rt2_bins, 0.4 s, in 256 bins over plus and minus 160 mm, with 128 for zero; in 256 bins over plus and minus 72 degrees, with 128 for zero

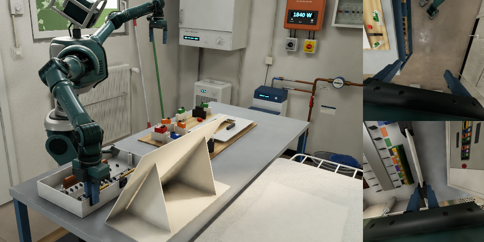R 144 -782 49, 0 0 -100, 74 -67 0, 17. L 447 343 392, 0 0 -100, -57 82 0, 110. Base. Camera 249 -1694 624, 16 93 -34, 99 -16 4

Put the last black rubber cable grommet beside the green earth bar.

0 128 128 123 128 128 128 235 128 128 128 128 128 128 0 128 128 128
